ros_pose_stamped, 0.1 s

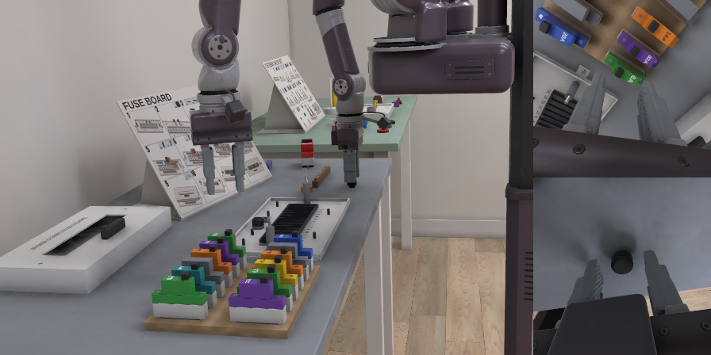R 294 -262 32, 0 0 -100, 14 -99 0, 46. L 323 378 164, 1 -1 -100, 85 52 0, 37. Base. Camera -179 1367 427, 39 -89 -22, -92 -38 -6
right_pose: {position: {x: 0.2936, y: -0.2619, z: 0.0319}, orientation: {x: -0.998, y: -0.069, z: 0.000, w: 0.000}}
right_gripper: {position: 0.0464}
left_pose: {position: {x: 0.3230, y: 0.3782, z: 0.1643}, orientation: {x: 0.488, y: 0.873, z: -0.001, w: 0.005}}
left_gripper: {position: 0.0365}
base: {forward: 0.0000, left: 0.0000, turn_left: 0.000}

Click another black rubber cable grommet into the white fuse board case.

right_pose: {position: {x: 0.2934, y: -0.2612, z: 0.0283}, orientation: {x: -0.998, y: -0.069, z: 0.000, w: 0.000}}
left_pose: {position: {x: 0.3148, y: 0.4134, z: 0.1694}, orientation: {x: 0.555, y: 0.832, z: 0.001, w: -0.001}}
